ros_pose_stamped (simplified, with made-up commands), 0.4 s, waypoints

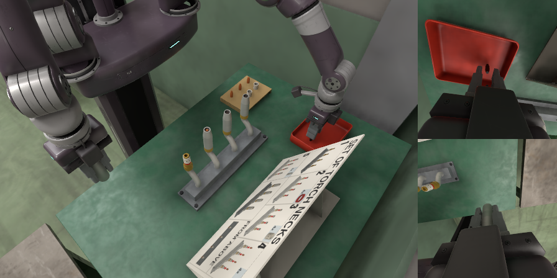R 337 -323 1103, 0 0 -100, 0 -100 0, 25. L 584 227 902, 0 0 -100, -1 -100 0, 24. Base. Camera 714 -365 1581, -43 42 -80, 74 67 -5
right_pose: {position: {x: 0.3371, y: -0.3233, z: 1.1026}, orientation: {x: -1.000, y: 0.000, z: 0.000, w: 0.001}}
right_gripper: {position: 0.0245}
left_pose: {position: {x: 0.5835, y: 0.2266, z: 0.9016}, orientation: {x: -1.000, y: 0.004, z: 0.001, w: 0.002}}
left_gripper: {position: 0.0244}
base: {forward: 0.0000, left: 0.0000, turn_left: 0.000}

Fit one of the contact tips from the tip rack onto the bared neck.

right_pose: {position: {x: 0.3368, y: -0.3233, z: 1.1032}, orientation: {x: -1.000, y: 0.000, z: 0.000, w: 0.001}}
right_gripper: {position: 0.0140}
left_pose: {position: {x: 0.5369, y: 0.2226, z: 0.9330}, orientation: {x: -1.000, y: 0.004, z: 0.004, w: 0.001}}
base: {forward: 0.0000, left: -0.0001, turn_left: 0.000}
